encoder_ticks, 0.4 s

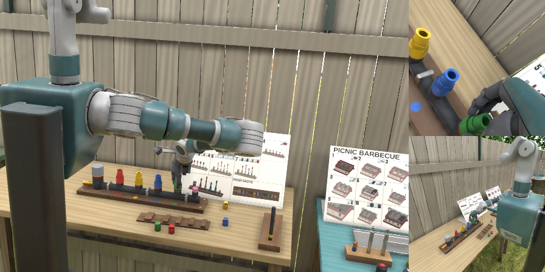R joints 66 60 -93 108 45 -40 42, 526 -172 88, 0 0 -100, 91 41 0, 23, tips 15 26 124, 24 64 126, 6 66 126, -10 43 56, -22 41 51. Torso joints 820. Base. Camera -869 -567 745, 93 20 -30, 22 -97 5
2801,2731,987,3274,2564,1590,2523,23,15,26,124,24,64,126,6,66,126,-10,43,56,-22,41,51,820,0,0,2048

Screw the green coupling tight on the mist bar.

2744,2704,1047,3312,2419,1423,2793,8,17,50,116,22,50,121,6,53,120,-10,44,55,-22,42,51,820,0,0,2048
